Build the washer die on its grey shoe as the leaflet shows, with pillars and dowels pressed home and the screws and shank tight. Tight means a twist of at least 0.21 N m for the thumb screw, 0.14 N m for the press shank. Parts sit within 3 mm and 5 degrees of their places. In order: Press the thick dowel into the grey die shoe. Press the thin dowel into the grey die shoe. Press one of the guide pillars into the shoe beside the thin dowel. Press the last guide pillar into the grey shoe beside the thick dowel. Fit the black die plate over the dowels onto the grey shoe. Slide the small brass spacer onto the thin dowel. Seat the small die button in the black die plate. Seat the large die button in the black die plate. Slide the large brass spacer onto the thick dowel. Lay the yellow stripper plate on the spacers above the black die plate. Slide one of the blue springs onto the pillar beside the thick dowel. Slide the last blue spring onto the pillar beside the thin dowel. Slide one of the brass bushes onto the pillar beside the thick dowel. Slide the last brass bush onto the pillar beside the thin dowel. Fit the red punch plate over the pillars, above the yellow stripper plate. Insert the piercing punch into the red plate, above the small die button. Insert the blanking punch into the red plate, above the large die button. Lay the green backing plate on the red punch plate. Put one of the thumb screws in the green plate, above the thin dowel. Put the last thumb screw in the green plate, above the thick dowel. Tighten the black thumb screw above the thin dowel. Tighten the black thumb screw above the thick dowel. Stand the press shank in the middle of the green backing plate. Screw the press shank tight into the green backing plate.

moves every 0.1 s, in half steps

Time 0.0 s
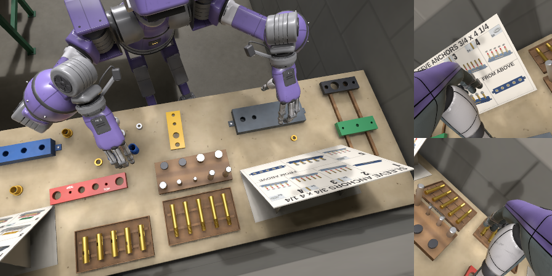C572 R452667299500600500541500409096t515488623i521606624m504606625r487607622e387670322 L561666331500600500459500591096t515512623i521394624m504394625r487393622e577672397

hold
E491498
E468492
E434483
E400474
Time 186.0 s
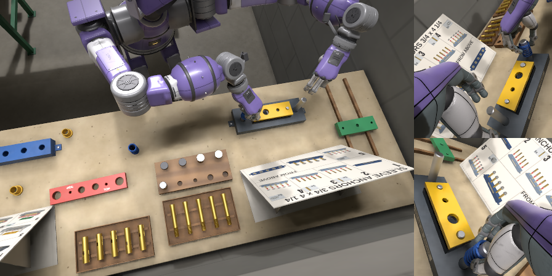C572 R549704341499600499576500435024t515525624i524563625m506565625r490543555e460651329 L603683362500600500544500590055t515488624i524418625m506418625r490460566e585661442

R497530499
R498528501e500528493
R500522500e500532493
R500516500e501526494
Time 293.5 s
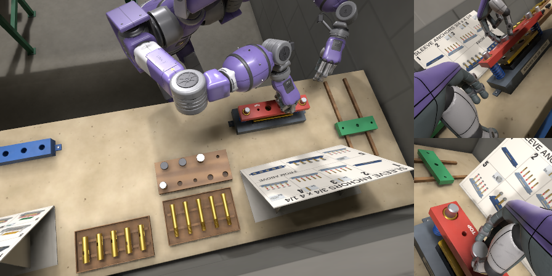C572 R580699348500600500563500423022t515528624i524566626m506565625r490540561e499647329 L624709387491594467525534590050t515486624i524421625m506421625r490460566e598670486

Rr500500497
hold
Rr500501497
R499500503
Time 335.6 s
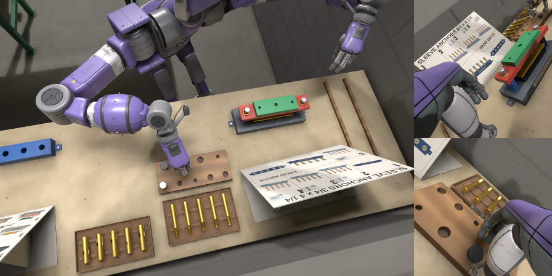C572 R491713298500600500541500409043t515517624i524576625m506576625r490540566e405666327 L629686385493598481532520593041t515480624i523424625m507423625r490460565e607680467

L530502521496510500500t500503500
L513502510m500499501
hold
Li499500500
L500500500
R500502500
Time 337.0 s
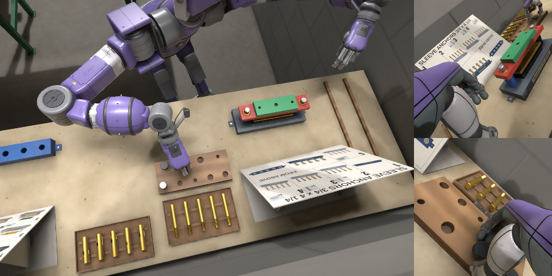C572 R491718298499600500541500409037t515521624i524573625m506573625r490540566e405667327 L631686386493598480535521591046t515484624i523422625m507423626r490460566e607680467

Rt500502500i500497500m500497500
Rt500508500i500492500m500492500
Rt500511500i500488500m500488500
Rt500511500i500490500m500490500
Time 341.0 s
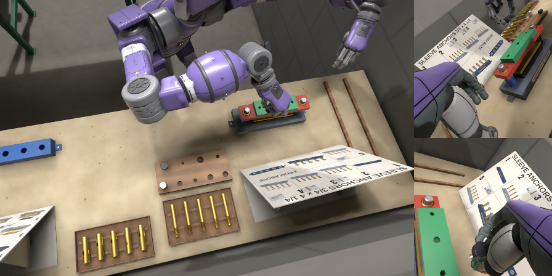C572 R565679335499600500586501448021t515528624i524564625m506564625r490543556e472639320 L632686386493598480535521591046t515484624i523422625m507423626r490460566e607679467

R579502549499476498500
R580502546500476500500
R580504546500474500500
R573504544499476498500
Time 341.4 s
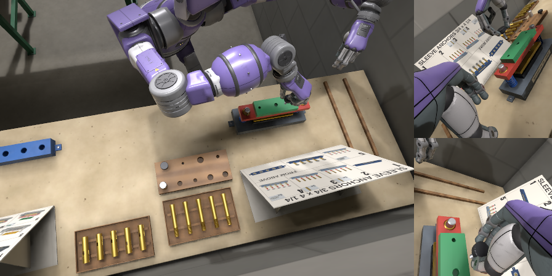C572 R582680345498600499593501464021t515528624i524564625m506564625r490543556e488641325 L632686386493598480535521591046t515484624i523422625m507423626r490460566e607679467

R559506537501482497500
R542508526501486497500e536506520
R525516516
R511522506499496498500
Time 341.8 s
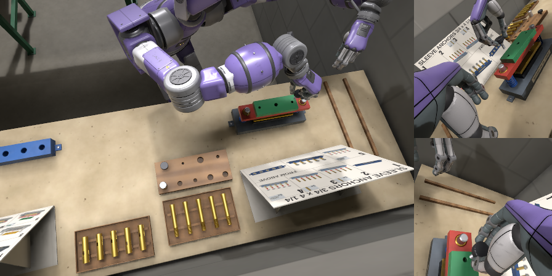C572 R589682350499600500596501472021t515528624i524564625m506564625r490543556e496643329 L632686386493598480535521591046t515484624i523422625m507423626r490460566e607679467

R504524500
R502524499
R500516500
hold
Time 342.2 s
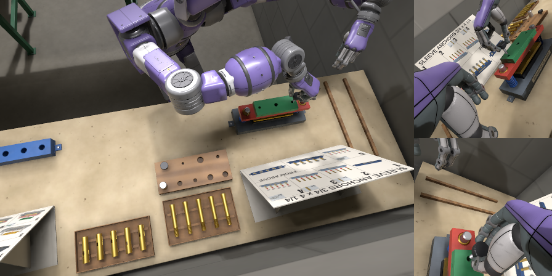C572 R590687350500600500596500473021t515528624i524564625m506564625r490543556e496645328 L632686386493598480535521591046t515484624i523422625m507423626r490460566e607679467

hold
hold
R500502500
R499506498
R501508497
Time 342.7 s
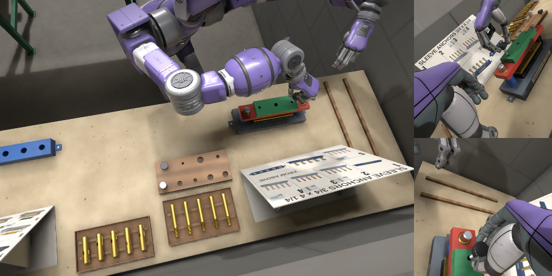C572 R590688350500600500596500473021t515528624i524564625m506564625r490543556e496645328 L632686386493598480535521591046t515484624i523422625m507423626r490460566e607679467

R502506499
hold
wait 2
R498502501
R498504501
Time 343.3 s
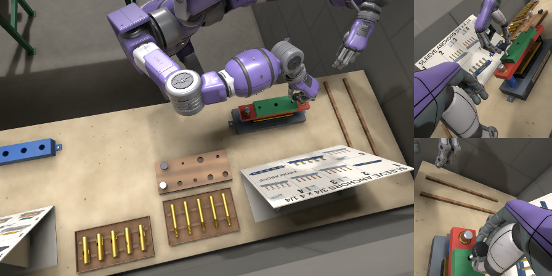C572 R590688350500600500596500473021t515528624i524564625m506564625r490543556e496646328 L631686386493598480535521591046t515484624i523422625m507423626r490460566e607679467

R498504501
R498504501
hold
hold
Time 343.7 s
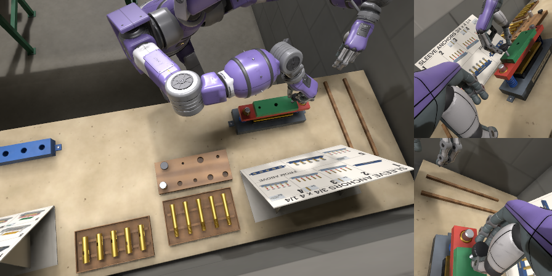C572 R590689350500600500596500473021t515528624i524564625m506564625r490543556e496646328 L631686386493598480535521591046t515484624i523422625m507423626r490460566e607679467

hold
R499500498
R499502498i500495499
hold
R500504500
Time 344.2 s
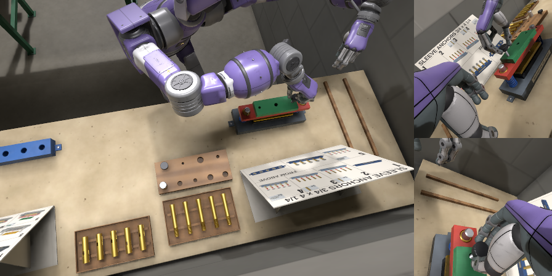C572 R590689350500600500596500473021t515528624i525564625m506564625r490543556e496646328 L631686386493598480535521591046t515484624i523422625m507423626r490460566e607679467

R500504500
R500504500
R500504500
R500504500
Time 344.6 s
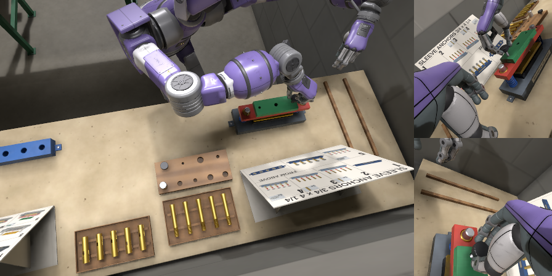C572 R590690350500600500596500473021t515528624i525564625m506564625r490543556e496647328 L631686386493598480535521591046t515484624i523422625m507423626r490460566e607679467

hold
hold
hold
R500504500
R500506500
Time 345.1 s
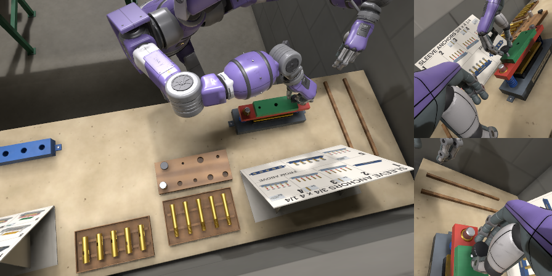C572 R590691350500600500596500473021t515528624i525564625m506564625r490543556e496647327 L631686386493598480535521591046t515484624i523422625m507423626r490460566e607679467

R500508500
R500508500
R500510500
R501508502
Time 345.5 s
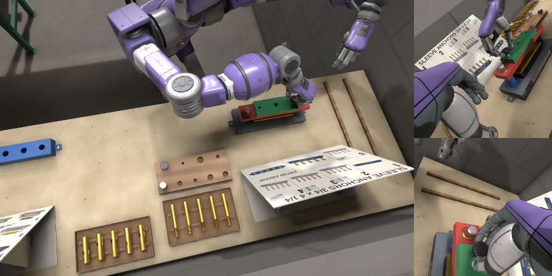C572 R590693350500600500596500473020t515529624i525564626m506564625r490543556e496648327 L631686386493598480535521591046t515484624i523422625m507423626r490460566e607679467

R500508500
R500506500t500510497i498494498m500494498
R500506500t501510497
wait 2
R500506500501504502500t501515496i499493499m500493498
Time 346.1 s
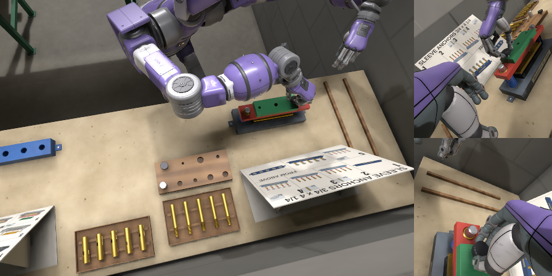C572 R590694350500600500596500473017t515530624i524563625m506563625r490543556e496648327 L631686386493598480535521591046t515484624i523422625m507423626r490460566e607679467

R500506500501510502500i499492498m500492497
R498506501498516501500t502516495
R497506499498522501500
R499506498501528502500
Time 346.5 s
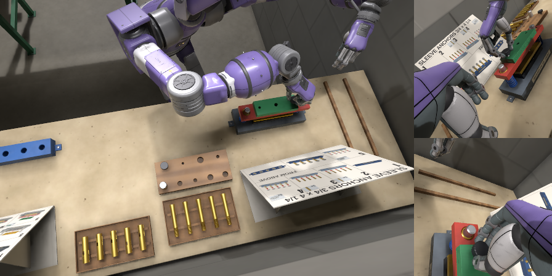C572 R590694350500600499593500463017t515531624i524562625m507563625r490543556e497647328 L631686386493598480535521591046t515484624i523422625m507423626r490460566e607679467

R499506498501532502500
R499506498500532500500
R499506498500534500500
R500504500499534503500
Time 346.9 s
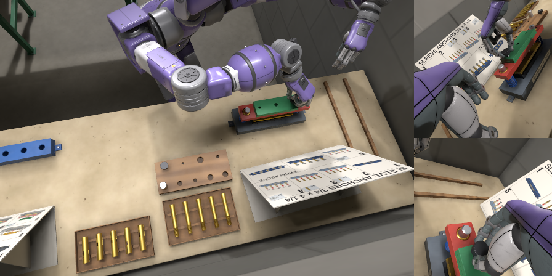C572 R590694350500600500583500444017t515531624i524562625m507562625r490543556e500645332 L631686387493598480535521591046t515484624i523422625m507423626r490460566e607679467

R500504500499534503500
R500506500500532500500e523510515
R499504498500532500500e522514513
R500506500500534500500
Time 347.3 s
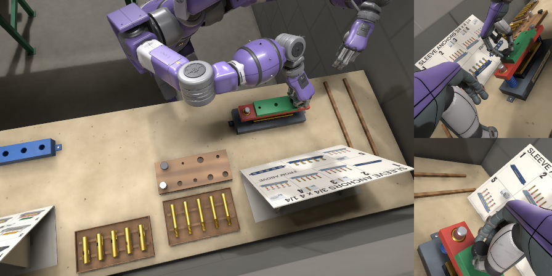C572 R590694350500600500568500426017t515531624i524562625m507562625r490543556e504645335 L631686386493598480535521591046t515484624i523422625m507423626r490460566e607679467

R500506500498534501500
R500504500499534503500
R500504500501532502500
R500504500500532500500
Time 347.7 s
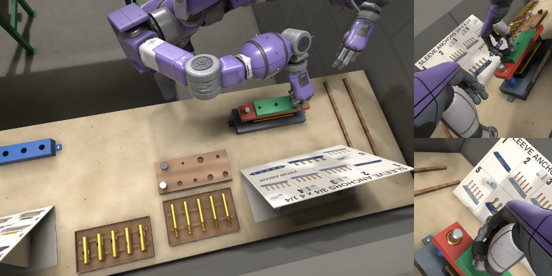C572 R590694350499600500549500413017t515531624i524562625m507562625r490543556e509644340 L631686386493598480535521591046t515484624i523422625m507423626r490460566e607679467

R498504501500532500500
R500506500500530500500
R500506500501524502500
R498504501499518503500
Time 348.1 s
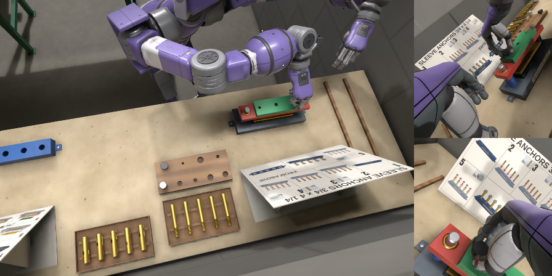C572 R590694350500600500530500405017t515531624i524562625m507562625r490543556e512645344 L631686387493598480535521591046t515484624i523422625m507423626r490460566e607679467

R500504500498512501500
R500504500500508500500
hold
hold
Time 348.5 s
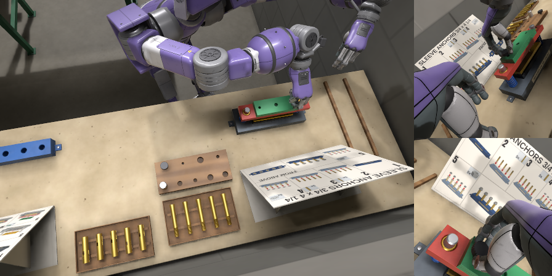C572 R590694350500600500524500403017t515531624i524562625m507562625r490543556e514645346 L631686386493598480535521591046t515484624i523422625m507423626r490460566e607679467

Rt502512497i499494498m499494498
Rt501504499i500498499m500498499
R500500500t500499500i500501500m500501500
Rt500499500i500501500
Rt500499500i500502500m500502500
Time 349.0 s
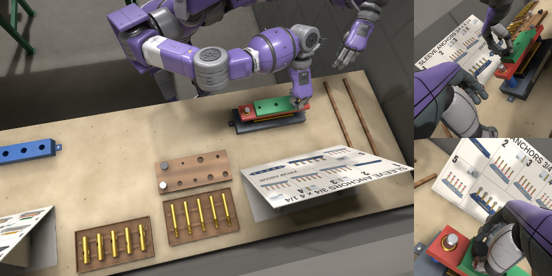C572 R590693350500600500524500403020t515529624i525564625m506564625r490543556e514645346 L631686386493598480535521591046t515484624i523422625m507423626r490460566e607679467

Rt500498500i500502500m500502500
Rt500494500i500507500m500506500r500499502
Rt500490500i499510500m500510500r500499505
Rt500492500r500497506
Rr500498506
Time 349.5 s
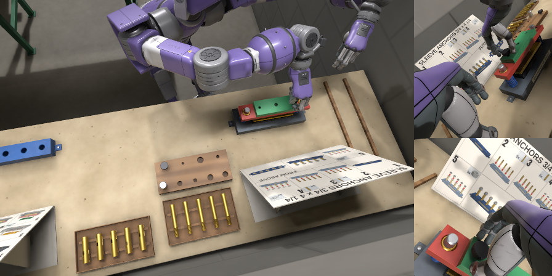C572 R590694350499600500524500403036t515521624i524573625m507572625r490542559e514645346 L631686386493598480535521591046t515484624i523422625m507423626r490460566e607679467

Rr500499505
R497492499i500501500m500501500
R497480499r500500502
R495468498t500499500i500501500m500501500
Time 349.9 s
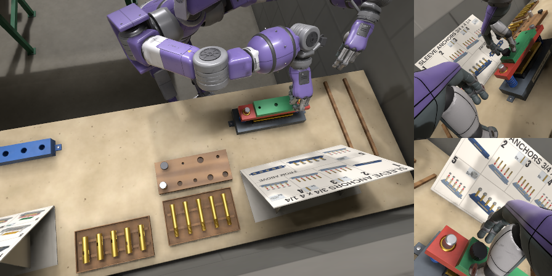C572 R590692350499600500524500403042t515518624i524575625m507575625r490540565e513644346 L632686386493598480535521591046t515484624i523422625m507423626r490460566e607679467

R492458497
R481460490500498500500
R467470481
R445484470500496500500
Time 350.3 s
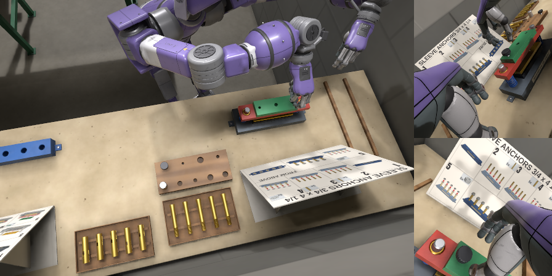C572 R586684348500600500525500403043t515518624i524576625m507576625r490540566e509640344 L632686387493598480535521591046t515484624i523422625m507423626r490460566e607679467

R426492460500496500500
R414496454500494500500
R409498454501494502500
R406500453501494502500
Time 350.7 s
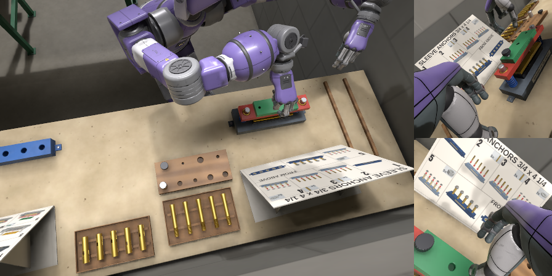C572 R569683339500600500529500404043t515518624i524576625m507576625r490540566e494637330 L631686386493598480535521591046t515484624i523422625m507423626r490460566e607679467

R408498452501496502500
R408498450501496502500
R410500451501494502500
R411504453501494502500
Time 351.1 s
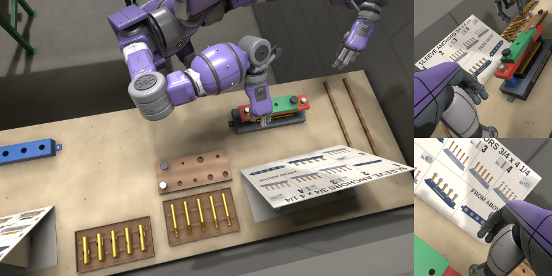C572 R550683329500600500533500405043t515518624i524576625m507576625r490540566e474639320 L632686386493598480535521591046t515484624i523422625m507423626r490460566e607679467

R412508455501496502500
R409512458501496502500
R409518460e396522487
R411520459501498502500e396524493
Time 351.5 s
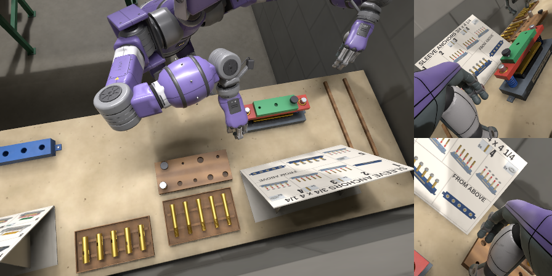C572 R534685322500600500535500406043t515518624i524576625m507576625r490540566e453643316 L631686386493598480535521591046t515484624i523422625m507423626r490460566e607679467

R410522456501498502500e392532499
R411522453500496500500e391538506
R411524453
R412520457500498500500
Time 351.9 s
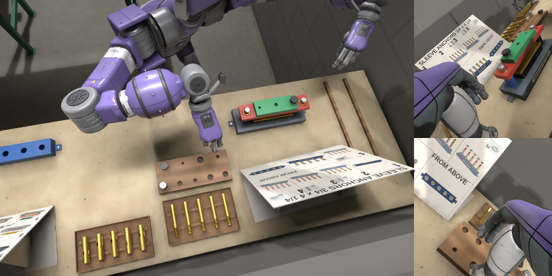C572 R513690311500600500538500407043t515518624i524576625m507576625r490540566e430651317 L631686386493598480535521591046t515484624i523422625m507423626r490460566e607679467

R409524460501498502500
R408522461
R410522462500498500500
R409524460500498500500
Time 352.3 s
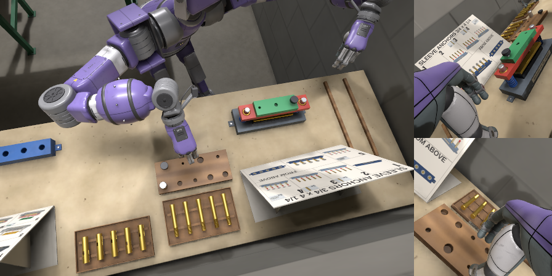C572 R494695303500600500539500408043t515518624i524576625m507576625r490540566e410660325 L632686386493598480535521591046t515484624i523422625m507423626r490460566e607679467

R412524461500496500500
R421524462
R442526471
R462532480
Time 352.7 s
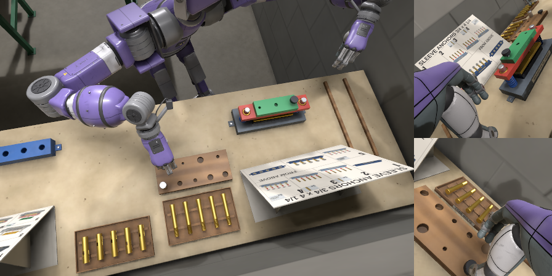C572 R479700296500600500541500409043t515518624i524576625m507576625r490540566e396668335 L631686386493598480535521591046t515484624i523422625m507423626r490460566e607679467

R479536489
R490542495
R496546500
R498546501
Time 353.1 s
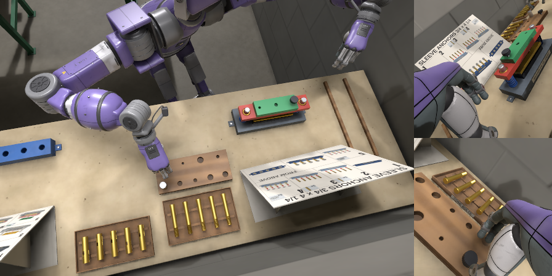C572 R475708294500600500541500409043t515518624i524576625m507576625r490540566e393670338 L631686386493598480535521591046t515484624i523422625m507423626r490460566e607679467

R501536502
R501522502
hold
R500502500
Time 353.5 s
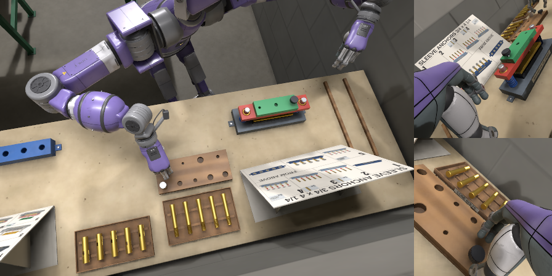C572 R475713295500600500541500409043t515517624i524576625m507576625r490540566e393671339 L631686386493598480535521591046t515484624i523422625m507423626r490460566e607679467

hold
hold
R499508498t500502500i500499500m500499500
R499516498t501507500i500497500m500497500r500500499
R499520498t500501500i500499500m499500500r500500501
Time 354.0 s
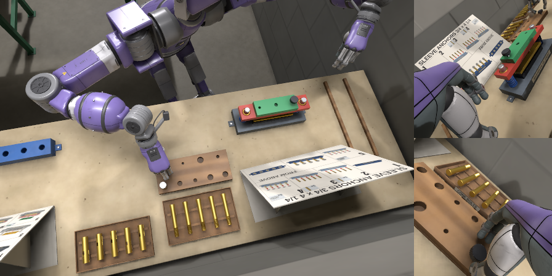C572 R476715294500600500540500409038t515521624i524574625m507574625r490540565e393671339 L631686386493598480535521591046t515484624i523422625m507423626r490460566e607679467

R500518500t500506500i500497500m500497500r500500499
R500512500t500499500i500499500m500499500r500500501
Rt500504500i500498500m500498500r500500499
Rt500497500i500501500m500500501r500500501
hold
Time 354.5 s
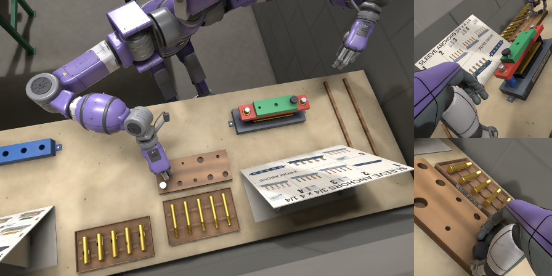C572 R475718294500600500540500409034t515523624i524572625m506573625r490540566e393671339 L631686386493598480535521591046t515484624i523422625m507423626r490460566e607679467

Rt500501500i500498500m500498500
Rt500509500i500491500m500492499
Rt500511500i500488500m500487499
Rt500510500i500489500m500489500
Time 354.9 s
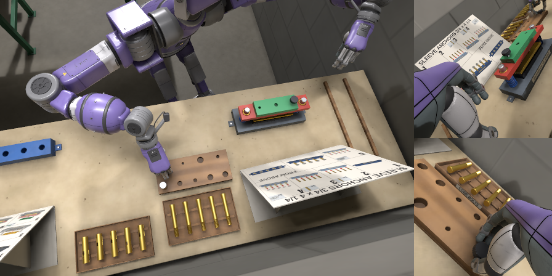C572 R476717294500600500540500409023t515528624i524565625m506566625r490540566e393671339 L631686386493598480535521591046t515484624i523422625m507423626r490460566e607679467

Rt500502499i500501499m500500499r500500499
Rt501508497i499501499m500500498r500500497
Rt501510497i499500499m500499498
Rt501509498i499495499m500495498r500500497
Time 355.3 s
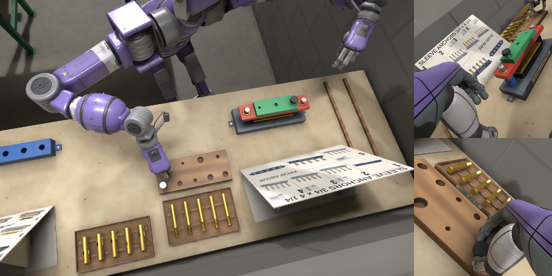C572 R475718294500600500540500409022t515529624i524566625m506567625r490540564e393671339 L631686386493598480535521591046t515484624i523422625m507423626r490460566e607679467

Rm500494498r500500497
Rt500508498r500500497
Rr500500497
R500498500r500501497
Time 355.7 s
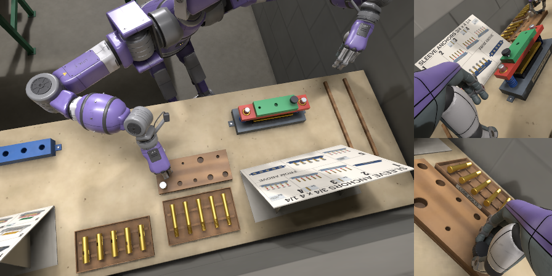C572 R476718294500600500540500409021t515529624i524565625m507566625r490540560e393671339 L631686386493598480535521591046t515484624i523422625m507423626r490460566e607679467

R500488500
R499478498r500501498
R498474501
R498472501r500501498
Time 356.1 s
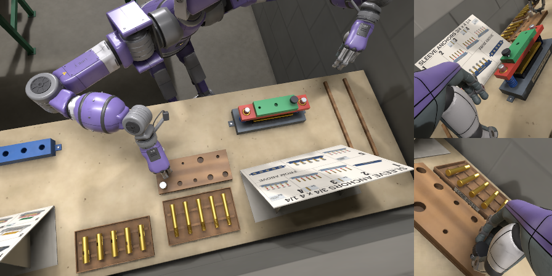C572 R475715294500600500540500409021t515529624i524565625m507566625r490541558e393671339 L631686386493598480535521591046t515484624i523422625m507423626r490460566e607679467

R501464502t501510498
R505456502r500501499
R510446505500498500500r500501499
R514438508501496502500
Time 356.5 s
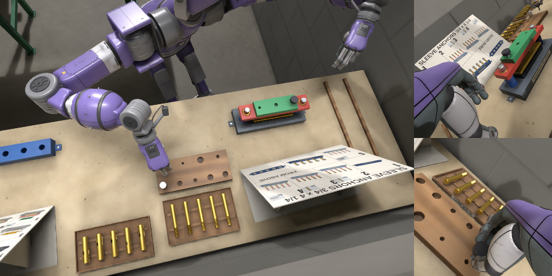C572 R476705295500600500541500409021t515529624i524565625m507566625r490543556e394670338 L631686386493598480535521591046t515484624i523422625m507423626r490460566e607679467

R529442514501492502500
R549448522500488500500e534472465 Le501500502
R572458530500484500500e546464458
R585462536500480500500
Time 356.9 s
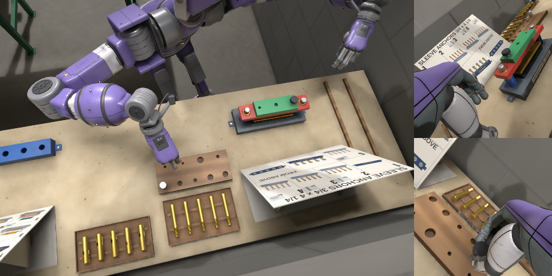C572 R485694299499600500548500412021t515529624i524565625m507566625r490543555e401664331 L631686386493598480535521591046t515484624i523422625m507423626r490460566e607679467

R594468543500478500500
R592470544500478500500
R589470542500478500500
R589470542500478500500
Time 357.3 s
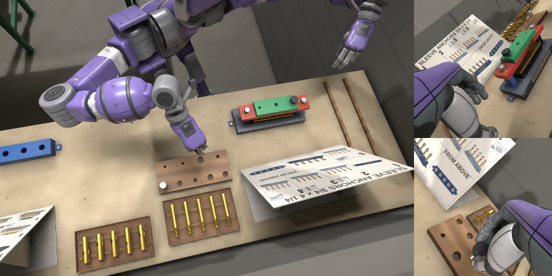C572 R505688308499600500561500421021t515529624i524565625m507566625r490543555e416656322 L631686386493598480535521591046t515484624i523422625m507423626r490460566e607680467

R589470542501476497500e576460475
R590472544501476497500e577460478
R587478548500474500500e579466482 Le499500498
R586486550500472500500e578476485
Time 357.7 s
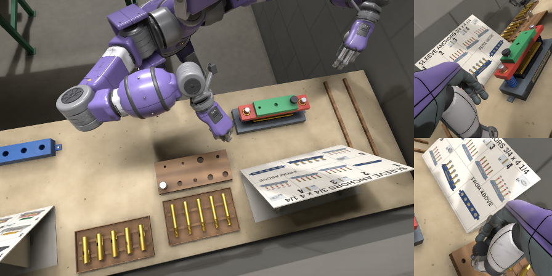C572 R523682317499600500574501433021t515529624i524565625m507566625r490543555e432648317 L631686386493598480535521591046t515484624i523422625m507423626r490460566e607679467

R580490552500470500500e574482491
R573492551501470497500e566486494
R574496553499468498500e567490495
R574500553499468498500e569494497
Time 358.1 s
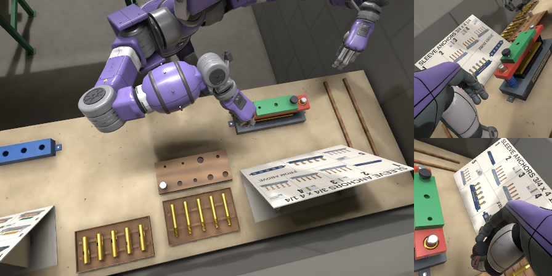C572 R539681328499600499587501450021t515529624i524565625m507566625r490543555e447645315 L631686386493598480535521591046t515484624i523422625m507423626r490460566e607680467

R574504557500466500500t500509497e573498500
R574502559502466499500e572498502
R563502553502470499500e564500505
R556500545501474497500
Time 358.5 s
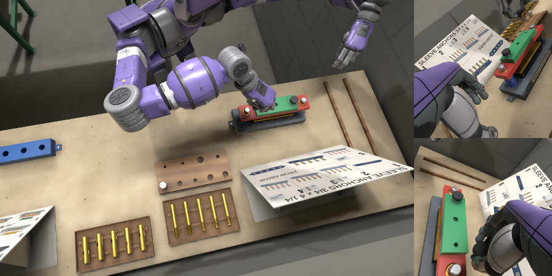C572 R554681339499600500596501472021t515529624i524565625m507566625r490543555e462644316 L632686386493598480535521591046t515484624i523422625m507423626r490460566e607680467

R537506529499482498500
R521514515499490498500
R509520507500494500500
R504524505
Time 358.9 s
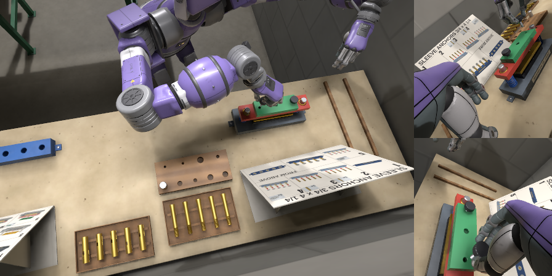C572 R560684344499600499598501481021t515529624i524565625m507566625r490543555e468646316 L631686386493598480535521591046t515484624i523422625m507423626r490460566e607680467

R501526504
R501522502
R499514498
hold
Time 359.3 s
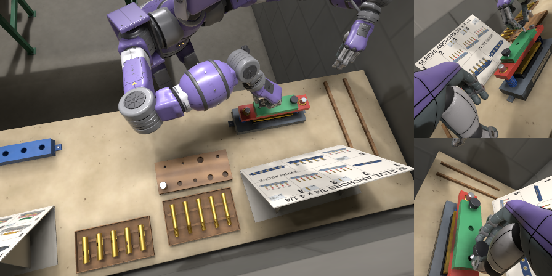C572 R560688344499600499598501481021t515529624i524565625m507566625r490543555e468648315 L632686386493598480535521591046t515484624i523422625m507423626r490460566e607680467

R498500501
hold
hold
R500500500
R500502500
